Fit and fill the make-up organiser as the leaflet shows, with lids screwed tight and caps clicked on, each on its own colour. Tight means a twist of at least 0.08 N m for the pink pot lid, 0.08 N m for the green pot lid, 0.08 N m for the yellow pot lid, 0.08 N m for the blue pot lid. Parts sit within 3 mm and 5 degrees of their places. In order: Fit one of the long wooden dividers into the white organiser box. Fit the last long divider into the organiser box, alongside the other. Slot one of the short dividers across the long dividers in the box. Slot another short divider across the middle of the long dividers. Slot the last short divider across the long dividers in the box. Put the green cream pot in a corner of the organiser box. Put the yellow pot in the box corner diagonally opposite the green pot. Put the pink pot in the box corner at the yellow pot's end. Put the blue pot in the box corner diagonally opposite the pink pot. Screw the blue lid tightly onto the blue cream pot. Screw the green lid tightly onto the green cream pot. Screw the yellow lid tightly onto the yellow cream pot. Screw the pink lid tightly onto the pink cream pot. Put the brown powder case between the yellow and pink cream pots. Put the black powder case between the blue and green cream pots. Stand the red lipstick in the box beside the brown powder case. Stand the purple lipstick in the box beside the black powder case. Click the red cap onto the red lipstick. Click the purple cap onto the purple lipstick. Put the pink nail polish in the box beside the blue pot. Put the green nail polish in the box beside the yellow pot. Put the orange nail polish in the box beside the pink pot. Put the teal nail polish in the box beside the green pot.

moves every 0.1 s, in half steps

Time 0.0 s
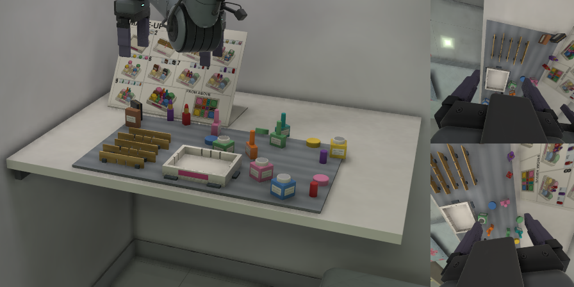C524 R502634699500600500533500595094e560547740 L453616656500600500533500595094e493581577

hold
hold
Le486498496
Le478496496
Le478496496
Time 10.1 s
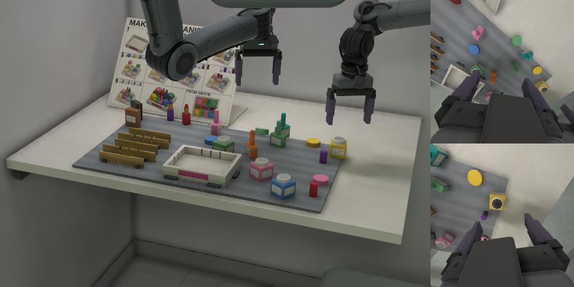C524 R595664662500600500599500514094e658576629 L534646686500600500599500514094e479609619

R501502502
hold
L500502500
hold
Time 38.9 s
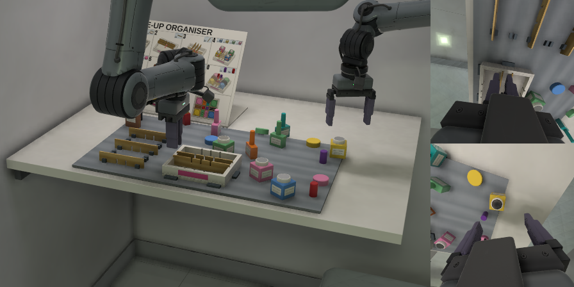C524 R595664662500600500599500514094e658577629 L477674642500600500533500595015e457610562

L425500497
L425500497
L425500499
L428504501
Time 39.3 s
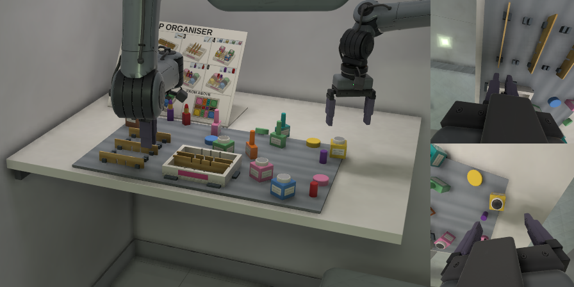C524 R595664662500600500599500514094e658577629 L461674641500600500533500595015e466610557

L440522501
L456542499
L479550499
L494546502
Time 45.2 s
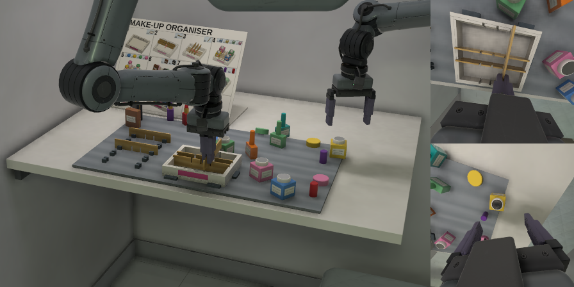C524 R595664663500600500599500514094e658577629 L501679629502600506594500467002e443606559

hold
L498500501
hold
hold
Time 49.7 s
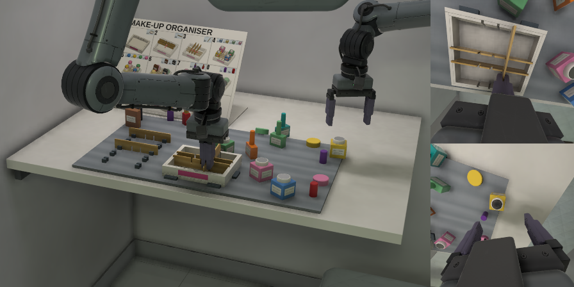C524 R595664663500600500599500514094e658577629 L501683629503600507595500468002e444606558

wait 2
L500500500500502500500
L499502498
L499504498
L499506498498500501500
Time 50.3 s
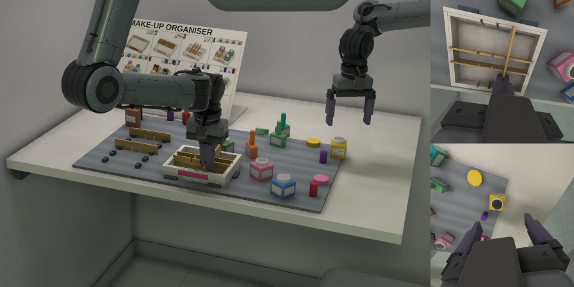C524 R595664663500600500599500514094e658577629 L501683629503600507594500467002e444606558

L499506498
L499506498
L499506498
L499506498
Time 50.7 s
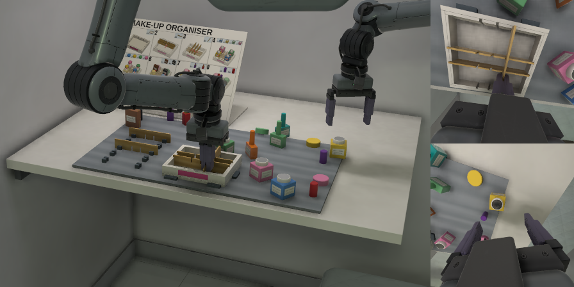C524 R595664663500600500599500514094e658577629 L501684629503600507594500467002e445606557

L499506498
L499506498
L499506498
L499508498
L499500498
hold
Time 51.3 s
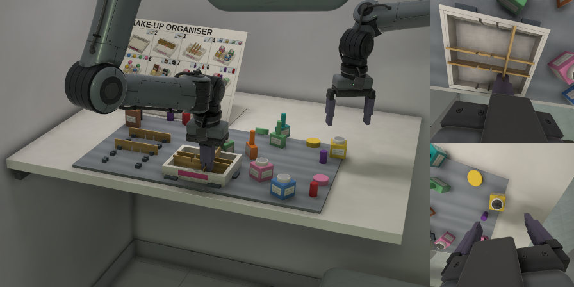C524 R595664663500600500599500514094e658577629 L501685629503600506594500467002e446606557

hold
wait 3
L499500498500500500515
L499500498500500500512
hold
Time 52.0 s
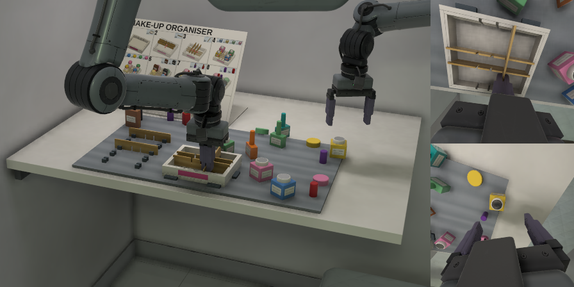C524 R595664663500600500599500514094e658577629 L501685629502600506594500467004e446606557

hold
hold
hold
hold
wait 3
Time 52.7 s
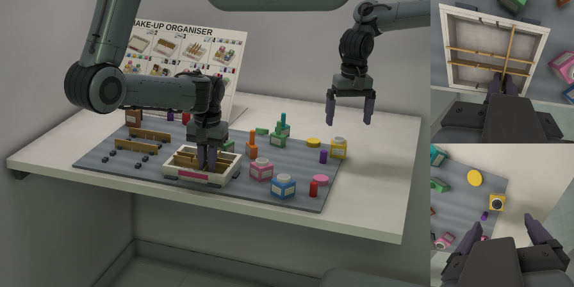C524 R595664663500600500599500514094e658577629 L501685628502600507594500467014e446606557

L500490500
L500478500
L496462501498496501500
L493450504498492501500
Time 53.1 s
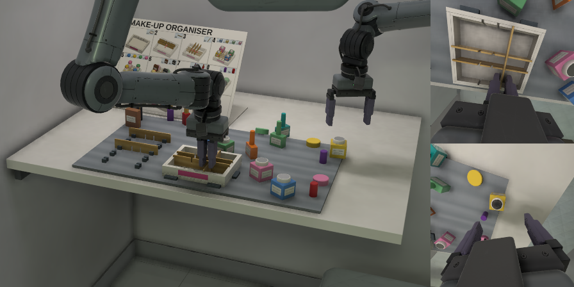C524 R595664662500600500599500514094e658577629 L501680628502600506595500468014e443606558

L482458511498482499500
L470474520498472499500
L469488523498466499500
L468496527498464499500
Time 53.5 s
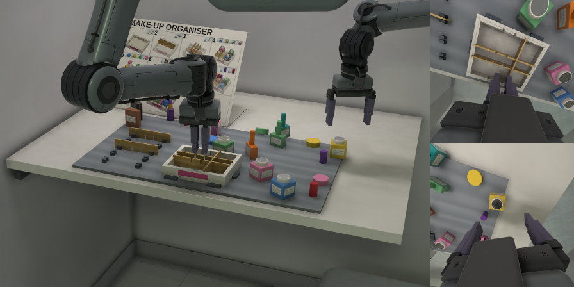C524 R595664662500600500599500514094e658577629 L496673632502600505599498486014e445606556

L468500527498464499500
L468502527498466501500
L468502527498466501500
L466500528500466500500
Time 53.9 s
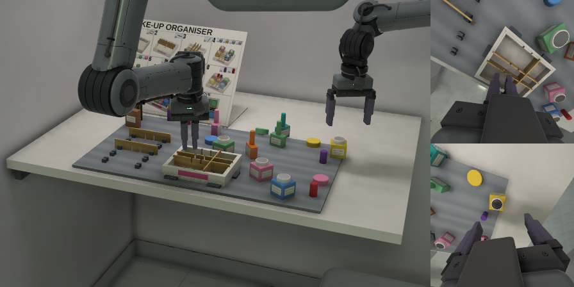C524 R595664662500600500599500514094e658577629 L488673638502600504599497513014e454607555

L468500527500464500500
L468502527498464501500
L468502527498466499500
L468502527498466499500
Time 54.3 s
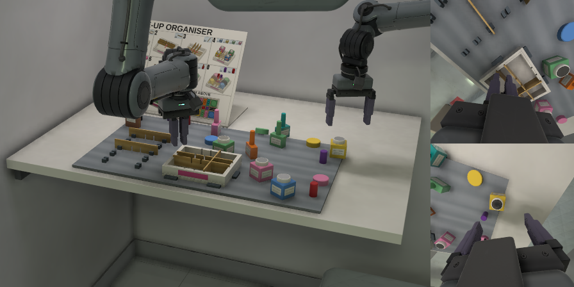C524 R594664663500600500599500514094e658577629 L481674644502600503592497539014e460609557

L468500527498466501500
L468500527498466501500
L468500527498466501500
L470502529500464500500
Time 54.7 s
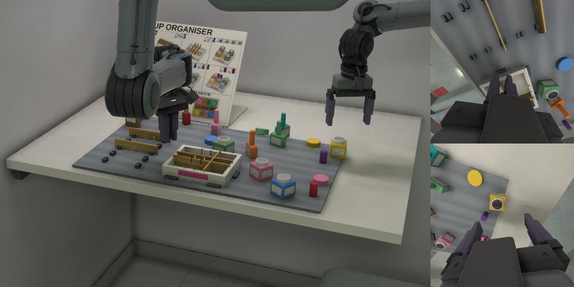C524 R595664662500600500599500514094e658577629 L474674650502600502578498562014e463611562

L470502529500466500500
L470500527498466501500
L467500525498464501500
L466500528498466501500
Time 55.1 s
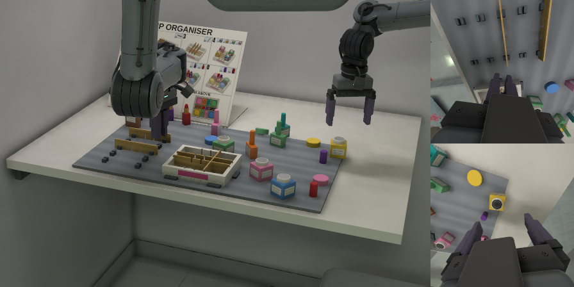C524 R595664663500600500599500514094e658577629 L468674656501600502559498581014e465613568

L468502527498466501500
L470508529498466501500
L473526524498472501500
L480546518501478502500
